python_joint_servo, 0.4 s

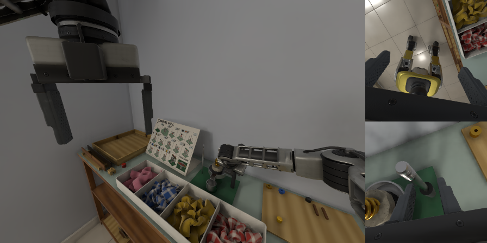R joints 84 55 -100 87 -132 80 102, 544 -432 959, 31 -54 -78, -87 -50 0, 36. L joints 124 15 -73 85 -56 115 -98, 340 31 1315, 0 0 -100, 0 -100 0, 110. Torso joints 470. Base. Camera 129 -28 1388, 91 -28 -30, -29 -96 0
right.servo_j([1.464, 0.957, -1.748, 1.519, -2.301, 1.398, 1.780])
right.gripper.move(0.036)
left.servo_j([2.159, 0.267, -1.274, 1.481, -0.986, 2.015, -1.703])
left.gripper.move(0.110)
torso.move(0.470)
base.move(0.000, 0.000, 0.000)

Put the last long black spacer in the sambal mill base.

right.servo_j([1.606, 0.970, -1.663, 1.549, -2.215, 1.593, 1.699])
